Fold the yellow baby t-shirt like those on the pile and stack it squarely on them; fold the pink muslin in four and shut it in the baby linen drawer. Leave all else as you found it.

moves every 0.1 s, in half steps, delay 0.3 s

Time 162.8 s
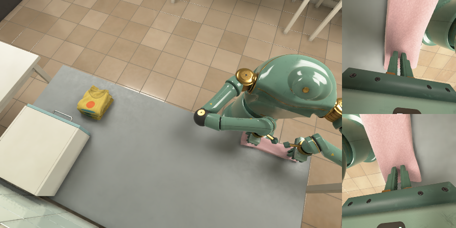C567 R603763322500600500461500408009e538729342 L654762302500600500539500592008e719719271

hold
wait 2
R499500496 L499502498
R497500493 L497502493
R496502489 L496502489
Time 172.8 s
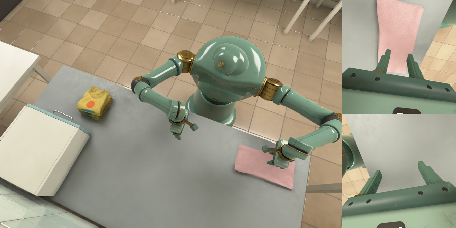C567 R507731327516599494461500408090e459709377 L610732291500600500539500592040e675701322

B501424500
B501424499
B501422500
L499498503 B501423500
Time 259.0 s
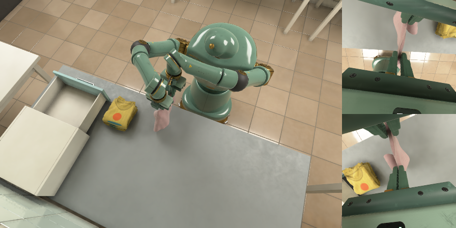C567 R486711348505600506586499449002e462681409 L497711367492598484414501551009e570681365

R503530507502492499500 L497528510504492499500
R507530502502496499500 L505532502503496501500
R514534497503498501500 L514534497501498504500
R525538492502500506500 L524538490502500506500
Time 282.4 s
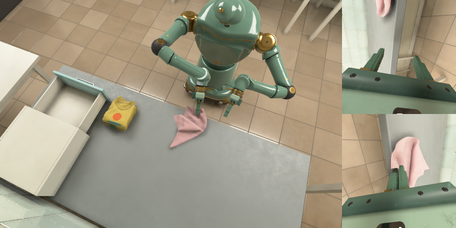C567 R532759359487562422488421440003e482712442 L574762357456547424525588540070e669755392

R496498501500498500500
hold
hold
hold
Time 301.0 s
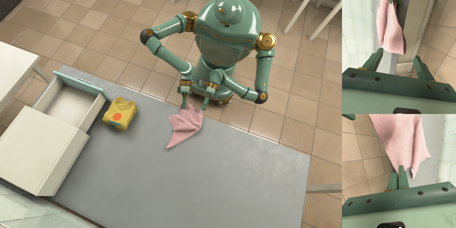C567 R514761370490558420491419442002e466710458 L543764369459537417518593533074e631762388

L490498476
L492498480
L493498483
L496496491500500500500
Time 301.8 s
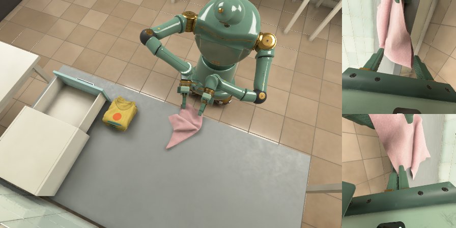C567 R514761370490558420491419442002e466710458 L538765360462537415517593533071e628759387

L501492502504500499493
L501490504504500499500
L501490504504500499494
L502490506
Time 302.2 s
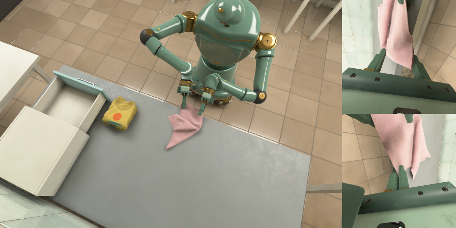C567 R514761370490559420491419442002e466710458 L538763360462539416518592535061e627758387

L502490506504500499492
L502492506504500499500e497492497
L502492506504500499493
L501494504504500499500
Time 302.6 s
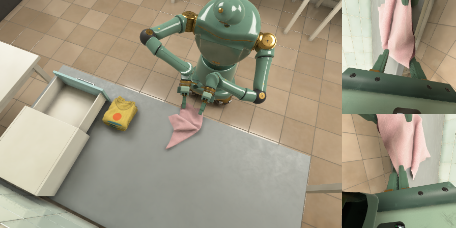C567 R514761370490558420491419442002e466710458 L538761361463542417519591537048e627758387

L501494504504500499495
L501494502504500499500
L501496502504500499500
hold
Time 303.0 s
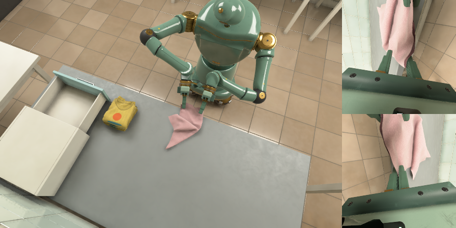C567 R514761370490558420491419442002e466710458 L539760362463545419520589540028e626757386

hold
L501500502502496499492
L499504503503492497484
L499506503503492497500
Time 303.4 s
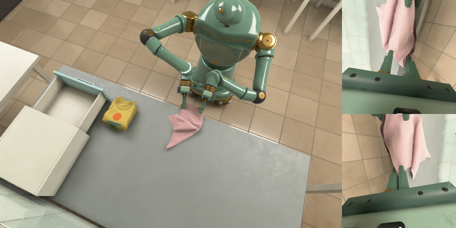C567 R514761370490558420491419442002e466710458 L539759362464547420521588542028e626756386

L500504504504494499494
L501504504
L501504504500498500504
L501502504500500500500
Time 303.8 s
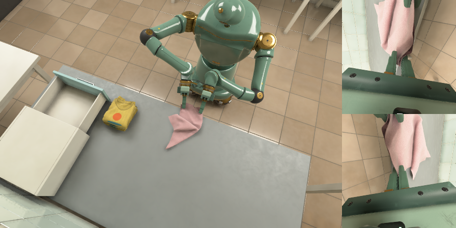C567 R514761370490558420491419442002e466710458 L538760362468549419520587544012e623757387

hold
hold
L500500500500500500495
hold
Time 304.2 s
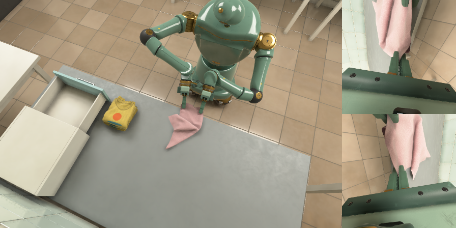C567 R514761370490558420491419442002e466710458 L539761363469550419520587546004e622758388

hold
hold
hold
hold
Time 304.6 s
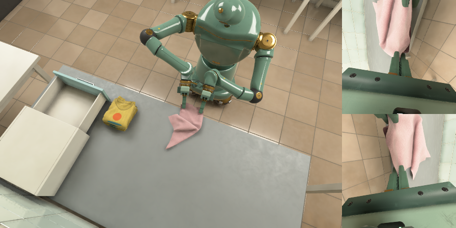C567 R514761370490558420491419442002e466710458 L539761363469549419520587545002e622758388

R498496501 L500496500502500499500
R497488499502502499500 L499488498504502500500
R499482498502504499500 L499484496504502500500
R501478497502504499500 L500480494504502500500
R499476498502506499500 L498476494504504500500
R497474497502506499500 L498474494507504502500
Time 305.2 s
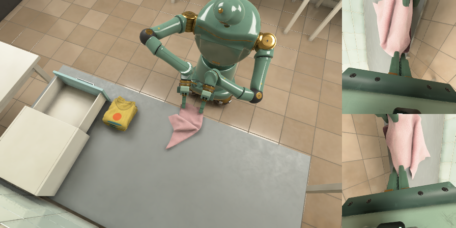C567 R513760370489559420490419442002e466709458 L538760362468551420520586547002e622758387

R499472496502506499500 L500472494507504502500
R499470496504506500500e512472497 L499470492507504502500
R499468496504508500500 L499468492507504502500
R497466497502508499500 L499466492507506502500
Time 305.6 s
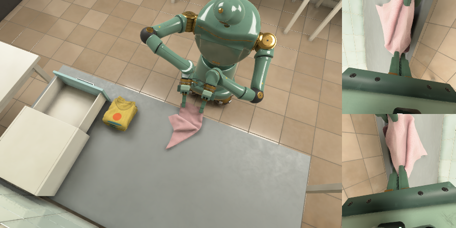C567 R513755369486560422487420441002e467706457 L538755361466554423521584550002e622755386

R497464499502508499500 L499466492507506502500
R499464496504508499500 L499464492509506501500
R499460496504508499500 L499462492509504501500
R499460496504508499500 L497460493509506501500
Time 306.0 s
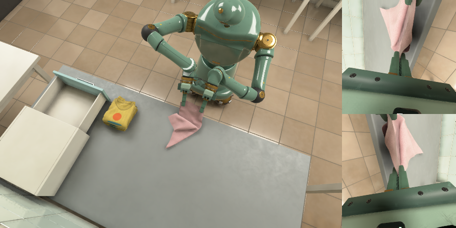C567 R512748368483562424483422440002e469701457 L538748359462558428522582554002e622751385

R497458497504510499500 L498458494510506503500
R499458498504510500500e521468498 L500458496510506503500
R499458498504508500500e516470502 L500458496509504501500
R499456498504506499500e514474503 L499454498507504502500
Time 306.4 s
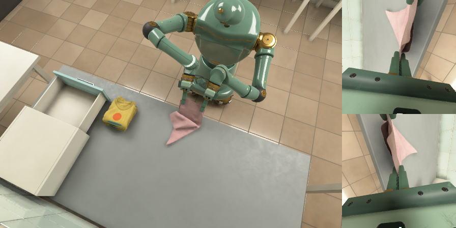C567 R512740367479565427479424439002e472697457 L537740357459562433524578558002e621746383

R500456500504504499500 L499456498506502500500
R500456500504502499500 L502456499
R500452500 L500454500504500499500
R500452500502500499500 L500452500
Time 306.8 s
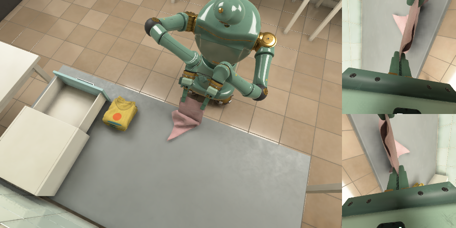C567 R512731367476567430475426438002e475691457 L537731356456566439525574562002e620739382

R499454498504500499500 L500454500504500499500
R499454498504500499500 L502454499
R500454500502500499500 L500454500504500499500
R500454500502500499500 L500452500
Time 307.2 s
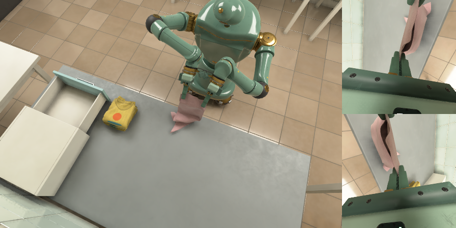C567 R511722366476569432474428436002e477687458 L537722356457568441526572564002e618731382

R500454500504500499500 L500454500502500499500
R500454500 L502456499502500499500
R500456500502500499500 L502456499504500499500
R500458500502500499500 L500456500
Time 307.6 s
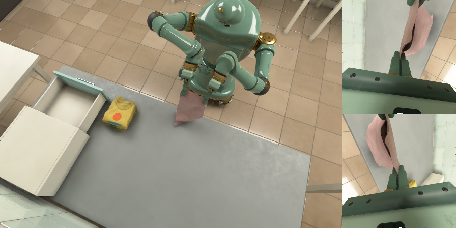C567 R511712366477571433473429434002e480683458 L537712355458570442527571566002e615723382

R500458500504502499500 L500456500502500499500
R500458500 L501458502502500499500
R500458500502500499500 L503458501502500499500
R501462502502500499500 L500460500502500499500
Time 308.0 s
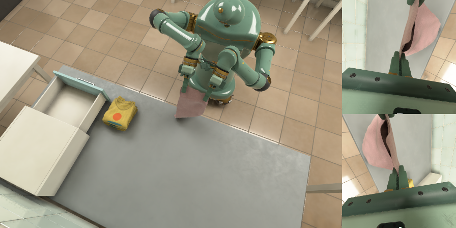C567 R511703366478573435473431433002e483680459 L536704355458572444528569567002e613715384

R501464502502500499500 L500462500502498499500
R500464500502500499500 L501466502502498499500
R500466500 L501466502503500501500
R500470500503500501500 L503468501
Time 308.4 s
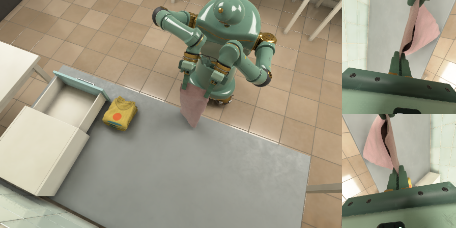C567 R511695366478574437472433431002e487677459 L536695355459573445528567568002e611707386

R501470502 L501470502502500499500
R501472502502500499500 L501472502
R499474503 L501474502502500499500
R500478500 L501476502
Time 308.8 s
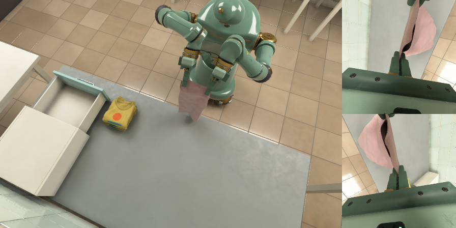C567 R511688365478575438472434430002e492673458 L536688355459574447528566570002e609700389

R501480502502500499500 L503480501
R501484502 L503482501500500500500
R501490502
hold
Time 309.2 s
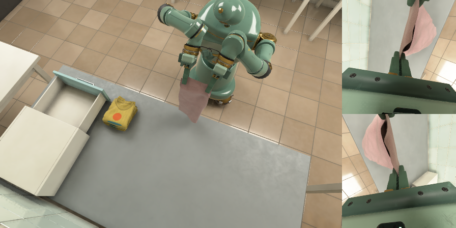C567 R511683365479576439471435430002e494672458 L536684355460575447529565570002e608696391

hold
hold
hold
L501496502
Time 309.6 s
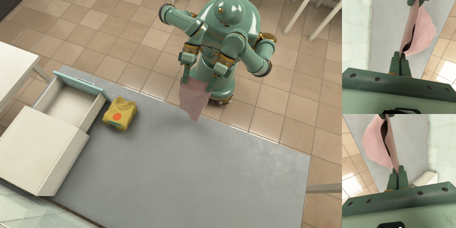C567 R511682365479576439471436429002e495671458 L536682355460575448529565571002e607695392

hold
hold
hold
hold
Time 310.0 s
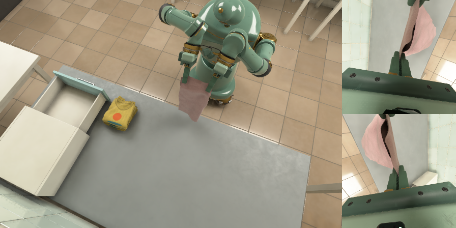C567 R511682365479576439471436429002e495671458 L536682355460575448529565571002e607695392

hold
hold
hold
hold
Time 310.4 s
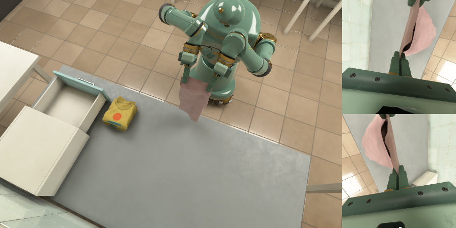C567 R511682365479576439471436429002e495671458 L536682355460575448529565571002e607695392

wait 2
R501496502 L501496504
R501486504e506488504 L502486506e500488506
R503470507e512474508 L503468507e506466515
R504452511498500501500e516464509 L506452509e509448522
R503442507e522462506 L506442509e505442528
R501448502e523462504 L501448504e500446528
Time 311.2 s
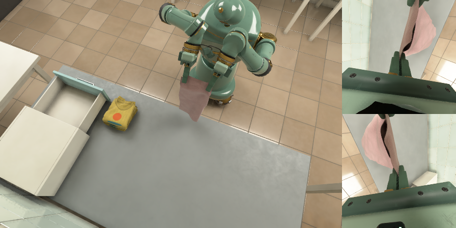C567 R511680365479576439471436429002e496671458 L536680355460575448529565571002e607694393

R500456500e520464503 L500456500e499454524
R500460500e519466503 L499460498e496458523
R501462497e518468502 L499462498e496460523
R499468498e515468500 L499468498e495464521
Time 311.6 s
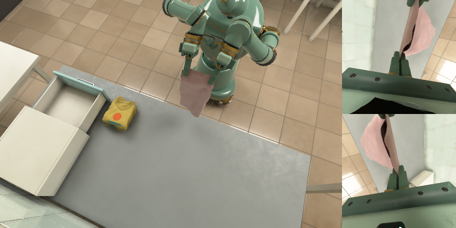C567 R512669367479576439471435429002e500662460 L537669357460575448529565571002e608682399

R499480496e509474501 L499480496e495476515
R498496494502500499500e506490498 L499494496e494494507
L499502496
hold
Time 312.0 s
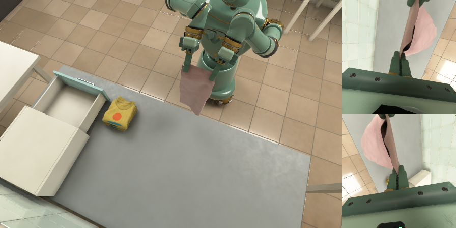C567 R511662366479576439471435429002e504655460 L537662356460575448529565571002e607673404

hold
hold
hold
L501498502502500499500
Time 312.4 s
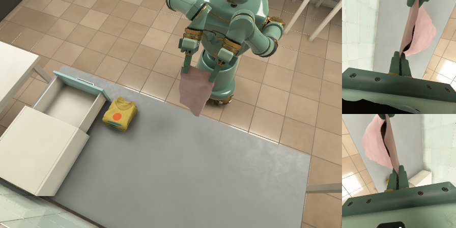C567 R511662365479577439471436429002e505654460 L536662355460575448529565571002e606672404

hold
hold
hold
hold
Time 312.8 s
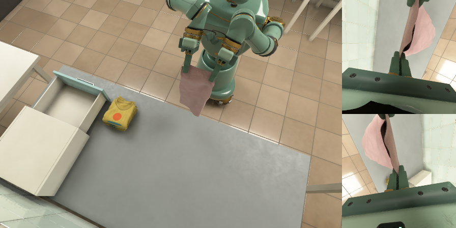C567 R511662365479577439471436429002e505654460 L536662355460576448529564571002e606672405

hold
hold
hold
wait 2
R504498511 L506498509
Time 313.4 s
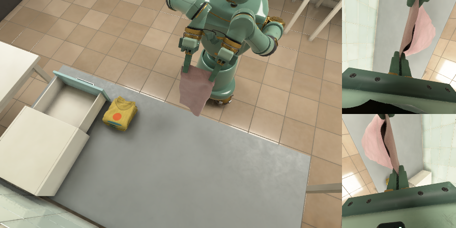C567 R511662365479577439471436429002e505654460 L536662355460576448529564571002e606672405

R508500520498502501500 L509500516
R510500526 L511500523
R512498530502500499500 L512500530502500499500
R514500535 L513500533
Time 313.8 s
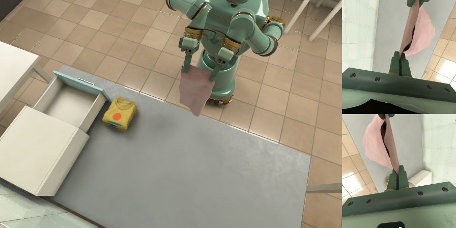C567 R511662366479577439471436429002e504654460 L537662356460575448529564571002e606672404

R516500539 L517502536
R517500543 L517500543
R518502545 L518500545
R517502547 L518500546
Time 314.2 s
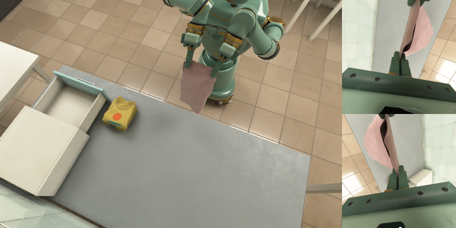C567 R514662372479576439471436429002e500652465 L539662361460575448529564571002e609674402

R519500548502500499500 L520502550503500497500e542478496
R521502552 L523500551
R521502554 L523500553
R521502554 L523502553
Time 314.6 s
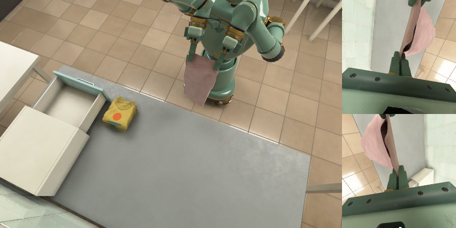C567 R517663381479576439471435429002e495650470 L543663370460575448529564571002e614675399

R521502554504500500500e487494522 L523502553
R521500554e486500514 L524500555504500499500
R521502554e484506509 L524500555
R520502555e484506509 L521502554
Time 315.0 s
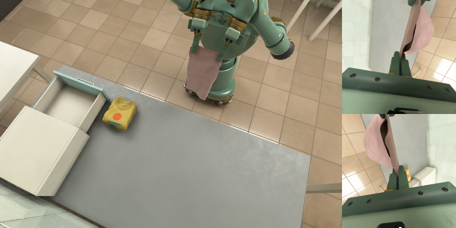C567 R522663391479577439471436429002e491648476 L547663381461576448529564571002e623670399

R521502552e490500513 L521502552502500499500
R521502552e491500510 L523500551
R520502550504500499500e492502507 L523500551
R518502546e495500509 L521500548502500499500
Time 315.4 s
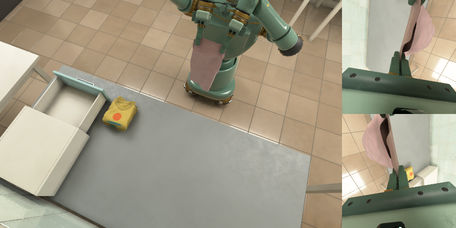C567 R526664403479577440471436428002e488649479 L552664392461577449530563572002e629665400

R518502545e498496512 L520500544
R516500541e498494512 L519500542502500499500
R514500540e498498505 L516500541
R512500536e497502499 L514500535502500499500
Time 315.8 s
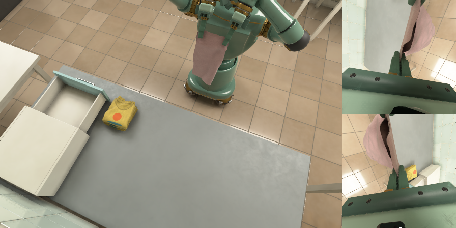C567 R531665413480578441470438428002e486649481 L556665402461577450529562572002e634661402

R512502530e500502500 L512500530
R510502524e501498504 L511498523
R509500522e502496506 L511498522
hold
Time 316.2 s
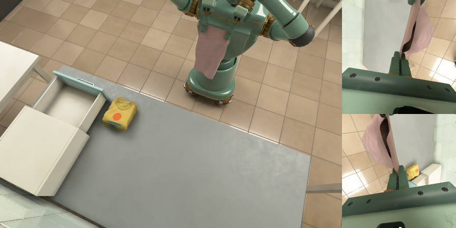C567 R534665421480578441470437428002e485649483 L559665411461577450530562573002e637657405

L502498506
hold
hold
hold
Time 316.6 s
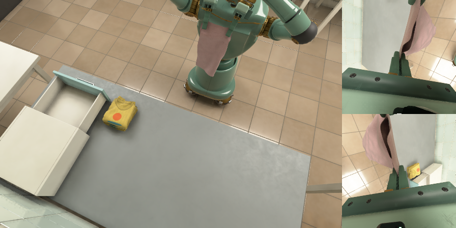C567 R536665425480578441470438428002e485648484 L561665415461577450530562573002e638655406

hold
hold
hold
B500499500
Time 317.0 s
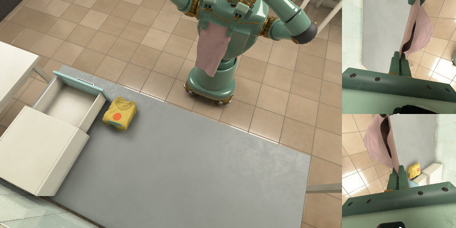C567 R536665425480578441470438428002e485648484 L561665415461578451530562573002e638655406

B501496500
R499500503 B503492500
B506487500
B508482500
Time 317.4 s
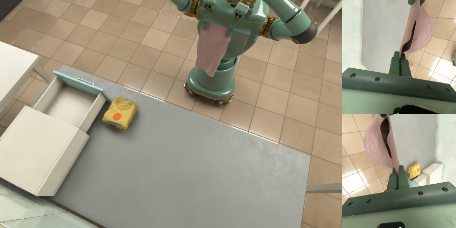C567 R536665425480578441470438428002e485648484 L561665415461578451530562573002e638655406

B510478500
B511474500
B513470500
B515466500
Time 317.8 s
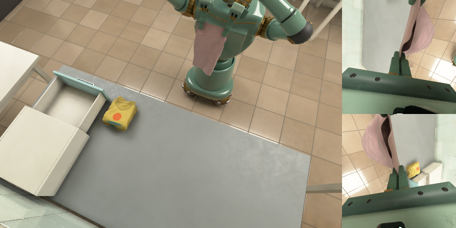C567 R530665425480578441470438428002e479648484 L556665415461578451530562573002e632655406

B517462500
B518459500
B519455500
B520452500
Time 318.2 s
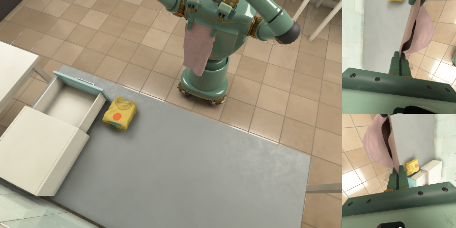C567 R517665425480578441470438428002e466648484 L542665415461578451530562573002e619655406

B522450501
B523448500
B524446500
B525444500
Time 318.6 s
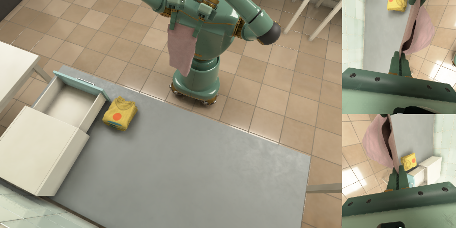C567 R496665425480578441470438428002e445648484 L521665415461578451530562573002e598655406

B525442500
B525442500
B525442501
B526441500
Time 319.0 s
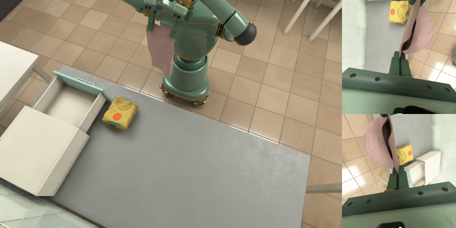C567 R471665425480578441470438428002e420648483 L496665414461578451530562573002e573655406

B526441500
B525441500
B525442500
B525444500
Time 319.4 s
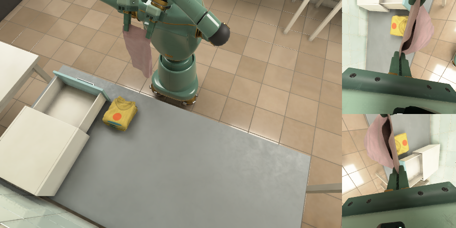C567 R444665425480578441470438428002e393648483 L469665414461578451530562573002e546655406

B524446500
B523447500
B522448500
B521451500
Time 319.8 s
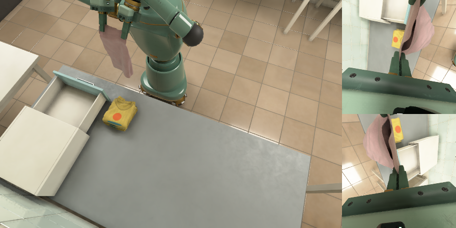C567 R416665424480578441470438428002e366648483 L442665414461578450530562573002e519655405

B520454501
B519458500
B517461500
B515465500
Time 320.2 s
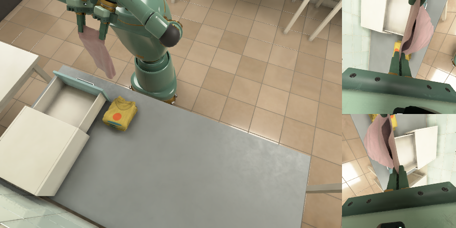C567 R392665424480578441470438428002e342648482 L418665414461578450530562573002e495655405

B514468500
B512472500
B510476500
B508481500
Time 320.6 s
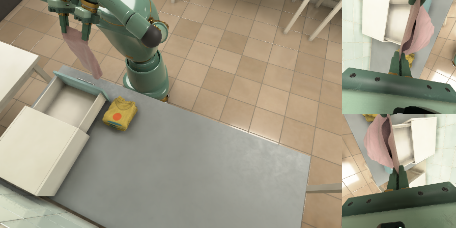C567 R374665424480578441470438428002e323648482 L399665413461578450530561573002e476655405

B507485500
B505490500
B502494500
hold
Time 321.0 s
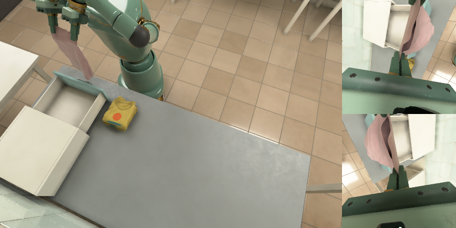C567 R362665424481578441470438428002e312648482 L388665413461578450530561573002e465655405

hold
hold
hold
hold
